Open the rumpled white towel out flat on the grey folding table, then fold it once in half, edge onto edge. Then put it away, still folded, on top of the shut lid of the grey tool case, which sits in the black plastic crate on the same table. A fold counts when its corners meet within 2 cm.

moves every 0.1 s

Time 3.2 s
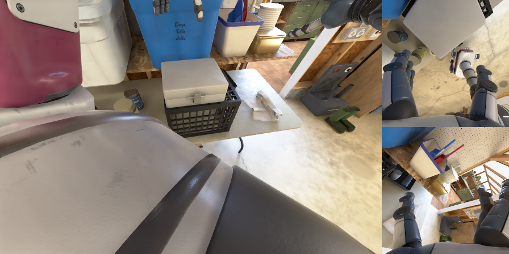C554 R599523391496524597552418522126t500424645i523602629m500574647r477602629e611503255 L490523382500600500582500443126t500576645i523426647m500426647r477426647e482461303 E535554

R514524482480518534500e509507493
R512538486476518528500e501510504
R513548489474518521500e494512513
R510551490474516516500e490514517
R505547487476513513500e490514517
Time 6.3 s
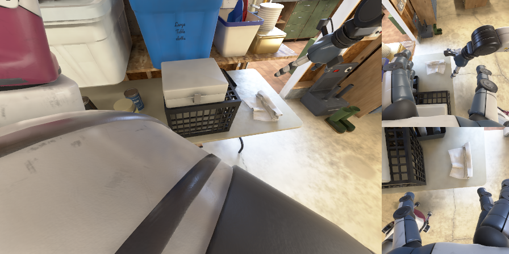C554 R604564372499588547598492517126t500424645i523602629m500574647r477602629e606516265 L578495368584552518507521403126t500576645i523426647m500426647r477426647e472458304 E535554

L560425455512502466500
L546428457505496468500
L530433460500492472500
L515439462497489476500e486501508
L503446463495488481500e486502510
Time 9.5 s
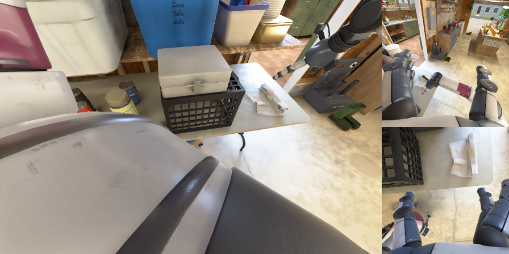C554 R603567371500589546598492516126t500424645i523602629m500574647r477602629e607518264 L573445314584521550551500414126t500576645i523426647m500426647r477426647e453459309 E535554

R501523501e506522501 L501523501e502522503
R500524501e507522501 L501523502499500500500e503522504
R500525500e508522501 L502524502e503522506
R500523500e509521501 L502522502e503521506
R501522500499500501500e509520502 L501521501e503520506
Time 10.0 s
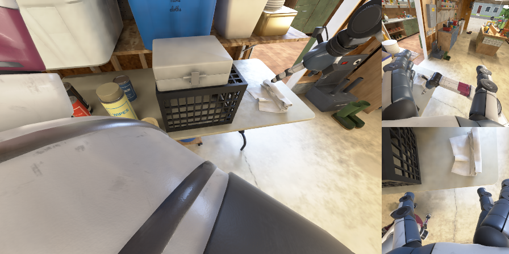C554 R600568367500589546598492516126t500424645i523602629m500574647r477602629e609518261 L571446311584522549551499414126t500576645i523426647m500426647r477426647e451459308 E535554

R500522500e509519503 L501520501e504520506
R500521501e511519502 L501520502e504520507
R500522501e512520502 L502521503499500501500e505521508
R501524501e513521503 L502523502e506522510
R500524500e513521503 L502523501e507523513
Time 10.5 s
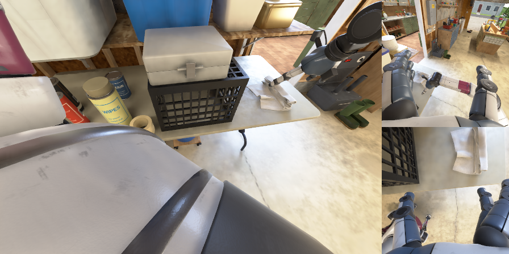C554 R596569362499589546598493516126t500424645i523602629m500574647r477602629e611518257 L568446307584523549551499414126t500576645i523426647m500426647r477426647e450460307 E535554

R500522500e513519503 L501522501e509523515
R500519501500499501500e513518503 L501520501e511524517
R500520501e513519504 L501520501e514526519
R501523500e514520504 L501522502e517528522
R501522500499500500500e514520505 L501521502e519529523
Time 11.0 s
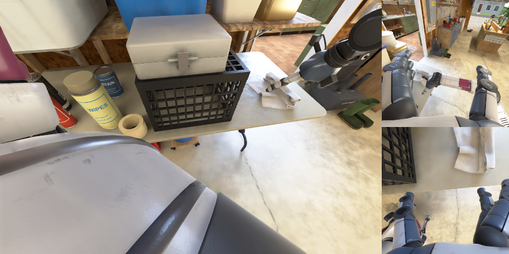C554 R591569354498589546598494517126t500424645i523602629m500574647r477602629e613517250 L563446299584523549551499414126t500576645i523426647m500426647r477426647e450462309 E535554

R500521500e514520505 L501520500e522530523
R500520500e515520505 L501520499500500501500e525530523
R500520500e515520505 L501521499e527531523
R499521500e515521505 L500521500500500500500e529532523
R499520500e514521505 L499520500e530532521
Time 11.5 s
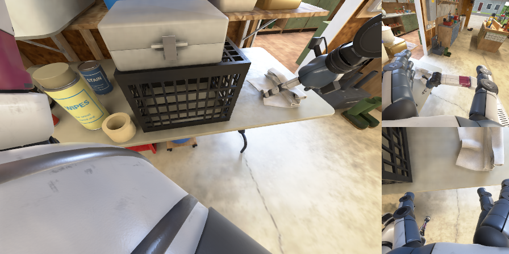C554 R583567343498589545598493517126t500424645i523602629m500574647r477602629e613513242 L556444288584523549551499414126t500576645i523426647m500426647r477426647e455464310 E535554

R500518500500500500500e514519505 L500519499e532531519
R500518499e514519505 L500519497e536532517
R499519499e513520505 L499520497e540534515
R500518500500500500500e513520505 L498520497501500499500e542535513
R500515500501500500500e512519504 L498517496e543533508
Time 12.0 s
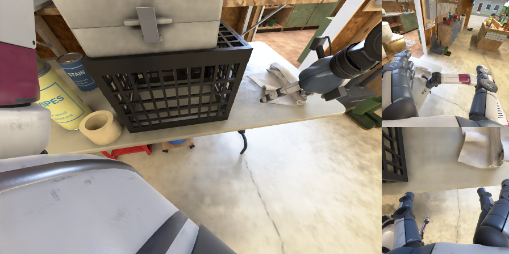C554 R576563332499589545598493516126t500424645i523602629m500574647r477602629e613510234 L548440277584523549550499414126t500576645i523426647m500426647r477426647e467468310 E535554

R499512499501500499500e510516504 L498514495e539528503
R499509499e508513504 L498511495501499500500e532523499
R499506499e505507502 L498507496e524516497
R500502500500500500500 L499504497501500499500e515509497
R499498499 L498501496501500499500e507504499
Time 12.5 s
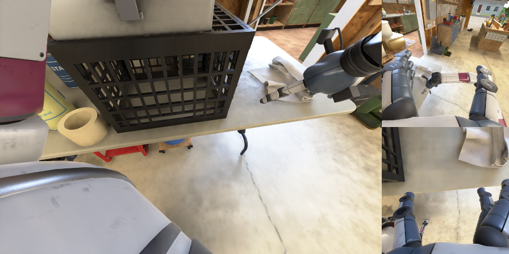C554 R572557326500588547598492516126t500424645i523602629m500574647r477602629e612505230 L542436269584521549551500414126t500576645i523426647m500426647r477426647e478469304 E535554

hold
R501503500500500500500
L502501502
hold
E493499
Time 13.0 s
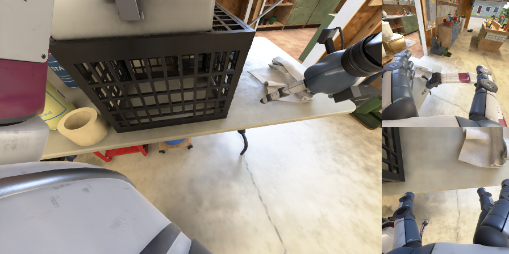C554 R572557325500588547598492516126t500424645i523602629m500574647r477602629e612506229 L542436269584521550551500414126t500576645i523426647m500426647r477426647e479469303 E535554

E471495
E439488
E408482
E387478
E383478
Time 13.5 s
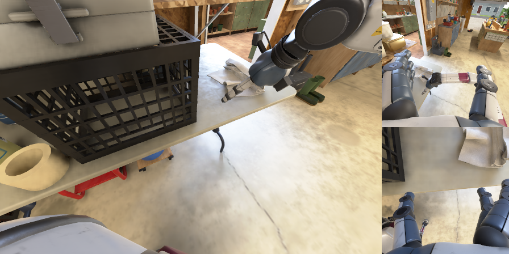C550 R536558343484588544587492549126t500424645i523602629m500574647r477602629e607507267 L528437280562521575577500436126t500576645i523426647m500426647r477426647e456470291 E515550

E397481
E428487
hold
hold
hold
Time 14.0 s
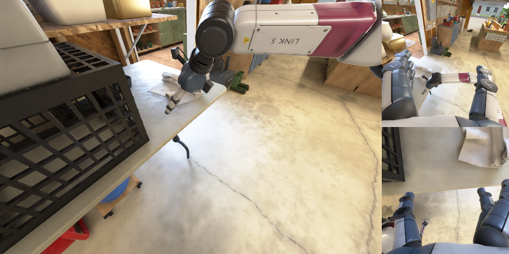C546 R493560348469588535563492578126t500424645i523602629m500574647r477602629e587508303 L508438286530521593595500470126t500576645i523426647m500426647r477426647e438472269 E493546

hold
hold
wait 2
R495503508501501501500t500508500m500492500
R491506516501503502500t500512500m500488500
R487509524502504502500t500511500m500489500
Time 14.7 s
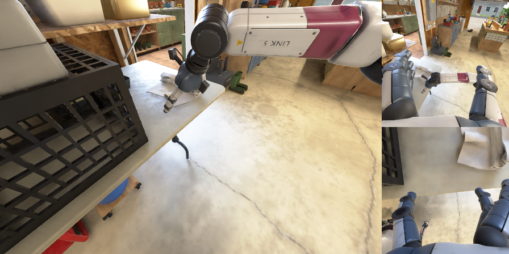C546 R490561351468588536564492577118t500431646i523602629m500566647r477602629e584509304 L508438286529521593595500470126t500576645i523426647m500426647r477426647e437472269 E493546

R486510529502505503500t500509499m500490499
R484512531503506504500t500508500m500489500
R483512532503506504500t500507500m500489500
R483512532503506503500t500506500m500488500
R483512533504506503500t500507500m500489500
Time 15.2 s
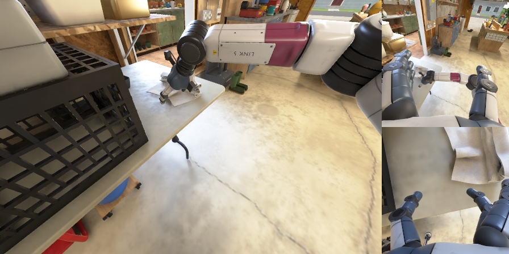C546 R481566367467584542571493570090t500442646i523602629m500550647r477602629e572514308 L508438286529521593595500470126t500576645i523426647m500426647r477426647e437472269 E493546

R483512533504506504500t500507500m500489500
R483512533503506504500t500508499m500488500
R483512533503506504500t500509500m500488500
R483512532504506504500t500509500m500488500
R485512530504506504500t500509500m500495500
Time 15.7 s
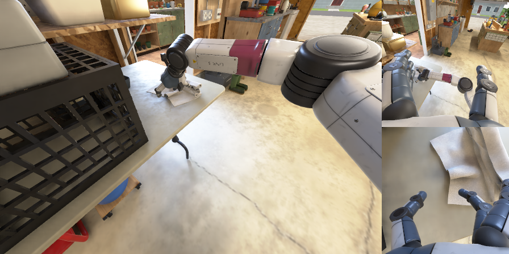C546 R472573385467580550579495561063t500453645i523602629m500533647r477602629e557522310 L508438286529521593595500470126t500576645i523426647m500426647r477426647e438472269 E493546

R486512526504506504500t500509500m500495500
R489510521503505503500t500509500
R492510516502503501500t500511500
R494510512t500501499m500498499
R494511510t500507499i500499501m500488497r500499501
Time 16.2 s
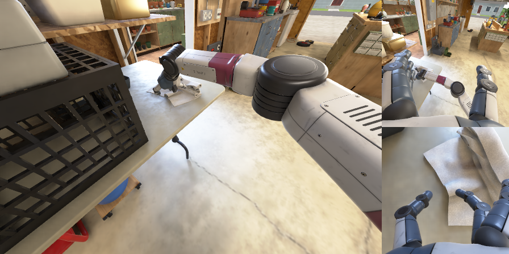C546 R467578395467577554583496556047t500464645i523602629m500528647r477602629e543529309 L508438286529521593595500470126t500576645i523426647m500426647r477426647e437472269 E493546

R496513508t500504500i500501500m500499500r500501500
R497515505t500505500m500502501
R498514504t500502500i500500501m500502501r500500501
R498513503t500503500i500499501m500503500r500499501
R498508502m500502500
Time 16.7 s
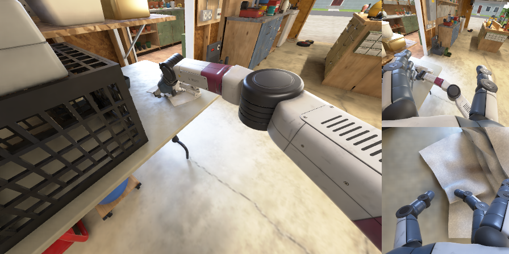C546 R465586398467577555583496556040t500468645i523603629m500526646r477603629e537534307 L508438286529521593595500470126t500576645i523426647m500426647r477426647e437472269 E493546

hold
R501500500
hold
hold
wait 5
R500501500
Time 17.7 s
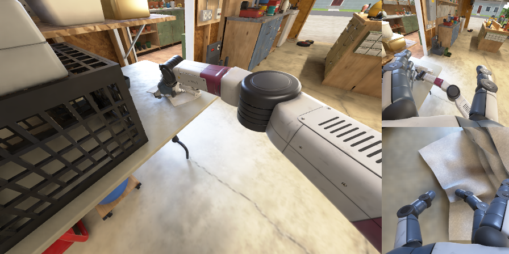C546 R465586398467577555583495556039t500470645i523603629m500527646r477603629e537535307 L508438286529521593595500470126t500576645i523426647m500426647r477426647e437472269 E493546

R500502500
hold
hold
R500501500
hold
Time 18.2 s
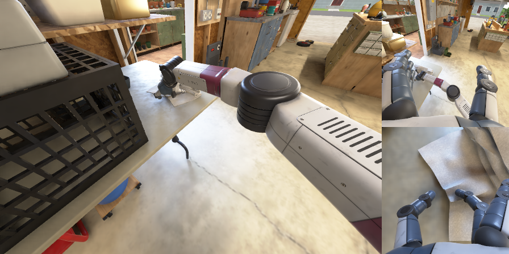C546 R465587398467577555583495556039t500470645i523603629m500527646r477603629e537535307 L508438286529521593595500470126t500576645i523426647m500426647r477426647e437472269 E493546

hold
hold
R500500500
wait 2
Rt500505500m500495500
hold
Rt500505500
Rt500505500m500495500
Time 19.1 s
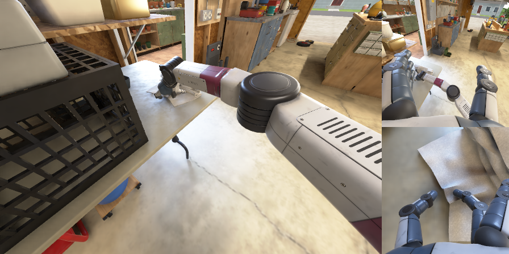C546 R465587398467577555583495556031t500475645i523603629m500523646r477603629e537535307 L508438286529521593595500470126t500576645i523426647m500426647r477426647e437472269 E493546

Rt500505500m500495500
Rt500505500m500495500
Rt500505500m500495500
Rt500505500m500495500
Rt500505500m500495500
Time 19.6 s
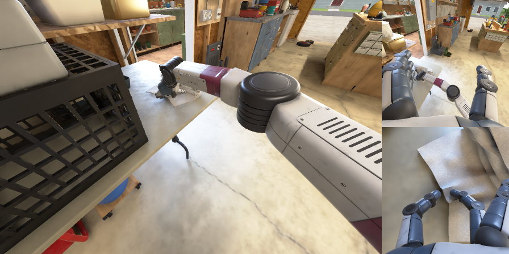C546 R465587398467577555583495556017t500482645i523603629m500516647r477603629e537535307 L508438286529521593595500470126t500576645i523426647m500426647r477426647e437472269 E493546

Rt500505500m500495500
Rt500505500m500495500
Rt500505500m500495500
R500501500t500505500m500494500
Rt500505500m500494500
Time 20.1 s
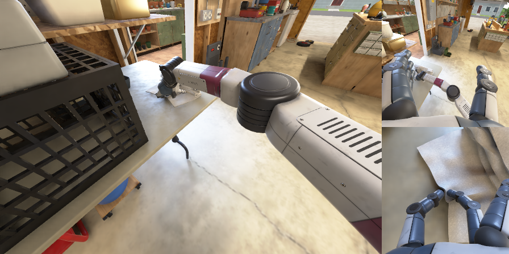C546 R465587398467577555583495556005t500488645i523603629m500510647r477603629e537535307 L508438286529521593595500470126t500576645i523426647m500426647r477426647e437472269 E493546

R500501500t500505500m500494500
R500501500t500505500m500494500
Rt500506500m500493499
R500501500t500506500m500493499
R500501500t500506499
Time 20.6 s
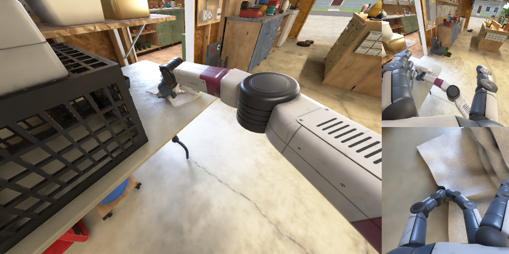C546 R465588398467577555583495556000t500493646i523603629m500506649r477603629e537535307 L508438286529521593595500470126t500576645i523426647m500426647r477426647e437472269 E493546

R500501500t500507496m500488494
Rt500518490i500497503m500471483r500497503
R500501500t500526484i500494505m500460471r500494505
R500501500t500527483i500493506m500458468r500493506
R500501500i500494505r500494505
Ri500494505r500494505
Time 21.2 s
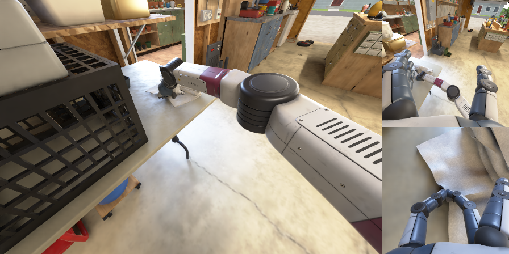C546 R465588398467577555583495556000t500495645i523596635m500505648r477596635e537536307 L508438286529521593595500470126t500576645i523426647m500426647r477426647e437472269 E493546

R500502500i500493505r500493505
hold
R499501500500500501500r500494504
Ri500496502r500494504
Ri500496502r500493504
Ri500496502r500493504
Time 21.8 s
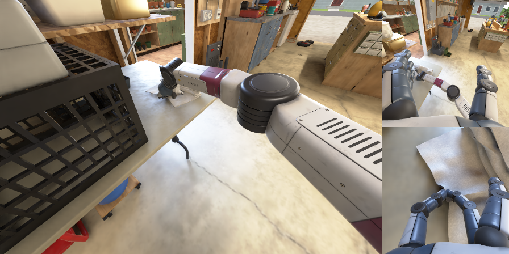C546 R465588398467577555583495556000t500495645i523587641m500505648r477593637e537535307 L508438286529521593595500470126t500576645i523426647m500426647r477426647e437472269 E493546

Ri500495503r500493504
Ri500495503r500493504
hold
Ri500498501r500493504
hold
Rr500493504
Ri500499500
hold
R499501500i500499500r500493504
Ri500498501
Ri500498501
Rr500493504
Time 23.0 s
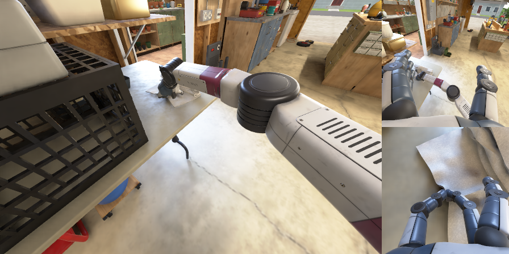C546 R465588398468577556583495556000t500495645i523578645m500505648r477589639e537535307 L508438286529521593595500470126t500576645i523426647m500426647r477426647e437472269 E493546

hold
hold
hold
Rr500493504
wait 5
R500498497
R501493494
R502491492r500493504
R502492493499501501500r500494503
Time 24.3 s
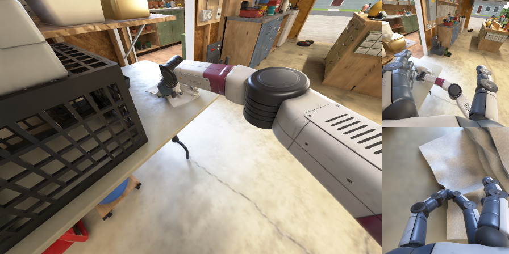C546 R465586396467577555583495556000t500495645i523578645m500505648r477584642e541533308 L508438286529521593595500470126t500576645i523426647m500426647r477426647e437472269 E493546

R501495496r500495503
hold
Rr500498501
hold
hold
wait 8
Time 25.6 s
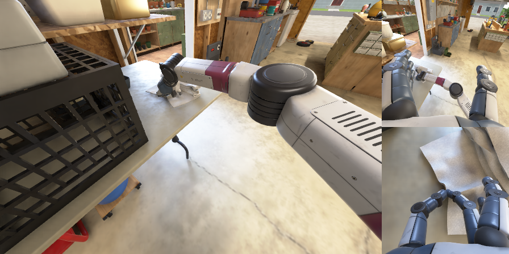C546 R466584395467577555584496555000t500495645i523578645m500505648r477578645e542532308 L508438286529521593595500470126t500576645i523426647m500426647r477426647e437472269 E493546

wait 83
R500500500500499500500m500458469
R501499501501497499500t500520487i500503499m500464474r500503498
R502498502503495497500t500499497i500513493m500489491r500513493
R502497502504493496500t500480500i500516491m500518498r500520488
R503497502504492494500t500475501i500519487m500528499r500517489
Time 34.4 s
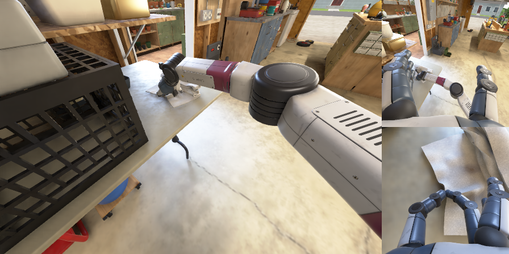C546 R466583396466576555579491560000t500491644i523589640m500506646r477589639e543531309 L508438286529521593595500470126t500576645i523426647m500426647r477426647e437472269 E493546

R504496503505490493500i500514489r500513491
R505496504506487492500t500483501r500508493
R506495505507486492500t500490500r500505496
R506495505507486491500
R505495504507486491500i500504496
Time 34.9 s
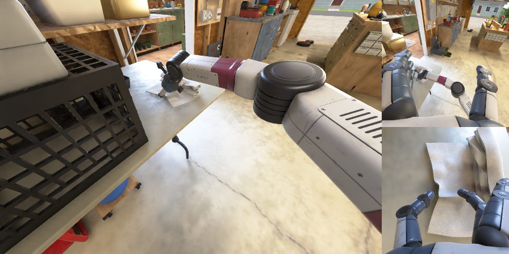C546 R469581398465575556561473574049t500467645i523599632m500533647r477603629e546531309 L508438286529521593595500470126t500576645i523426647m500426647r477426647e437472269 E493546

R505495504507486491500
R505494504507486491500
R505494505506487491500i500502498
R505495505506487492500
R505496504506487492500
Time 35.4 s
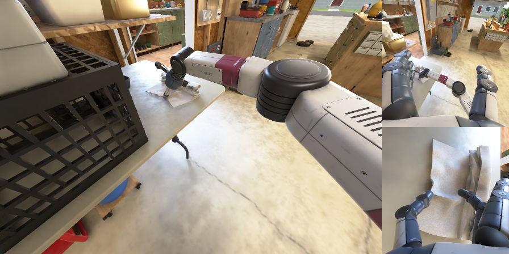C546 R472578400462574556535455582050t500465645i523599633m500533647r477603629e548530309 L508438286529521593595500470126t500576645i523426647m500426647r477426647e437472269 E493546

R505498503506489493500
R504499503505491494500i500503498
R506500503503493496500
R508502503502496498500i500504496
R509506503501498499500
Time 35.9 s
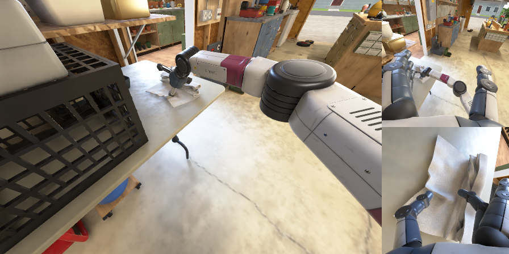C546 R475578402461573556518446582050t500465645i523601631m500533647r477603629e550530310 L508438286529521593595500470126t500576645i523426647m500426647r477426647e437472269 E493546

R509510503
R506511502
R503510501
R501509500
R501509500
